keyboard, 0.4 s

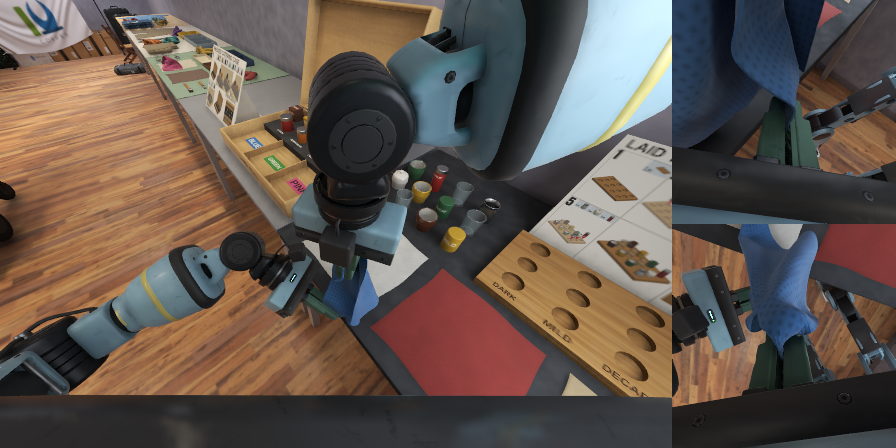R 13 280 162, 0 100 -1, 93 0 -36, 3. L -7 450 163, 78 51 -36, -40 -2 -91, 2. Base. Head 0 49. Camera 1320, 0 75 66, 100 0 0

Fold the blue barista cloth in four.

R> d18 r10 w24 q16 x3 L> a5 r27 w8 i2 q9 j6 x2
